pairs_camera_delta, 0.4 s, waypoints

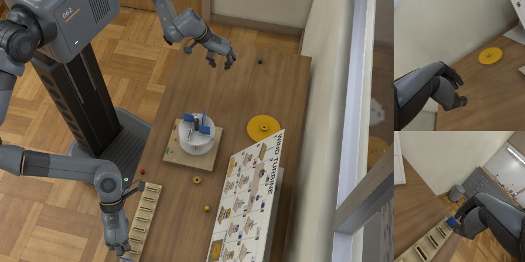R -213 334 1226, 3 59 81, 8 80 -59, 12, tips 17 32 123, 25 61 125, 6 61 125, -13 40 67. L 86 -243 1496, 6 50 87, -99 -6 10, 28, tips 16 -24 124, 26 -69 124, 6 -69 124, -13 -40 66. Base. Camera 1337, -2 -49 -87

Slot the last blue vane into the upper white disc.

R: position x=-26 y=+33 z=-5 rotation rx=+0.3 ry=+7.3 rz=+13.9 grip=-1 thumb thumb_x=+0 thumb_y=+0 thumb_z=+0 index index_x=+1 index_y=+1 index_z=+0 middle middle_x=+0 middle_y=+0 middle_z=+0 ring ring_x=+0 ring_y=+0 ring_z=+0 | L: position x=+0 y=+0 z=+0 grip=+1 thumb thumb_x=+0 thumb_y=-1 thumb_z=+0 index index_x=+0 index_y=-1 index_z=+0 ring ring_x=+0 ring_y=+0 ring_z=+0 | base forward=+0 left=+0 turn_left=+0.0
